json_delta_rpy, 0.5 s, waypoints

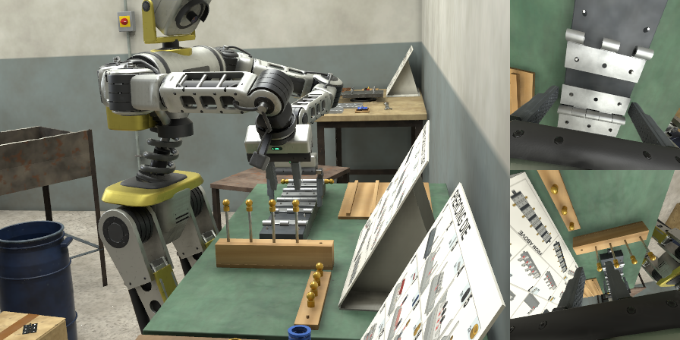R 511 -342 205, -16 50 -85, -96 -29 0, 33. L 329 79 43, 0 0 -100, -96 -29 0, 110. Base. Camera 1067 -1470 511, -47 86 -22, 88 47 -5

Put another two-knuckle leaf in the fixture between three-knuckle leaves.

{"right": {"position": {"x": 0.0, "y": 0.1, "z": 0.0}, "rotation": {"roll": -0.1, "pitch": -0.1, "yaw": 0.0}}, "left": {"position": {"x": 48.6, "y": 33.0, "z": 39.4}, "rotation": {"roll": 0.0, "pitch": -0.1, "yaw": 0.0}}}
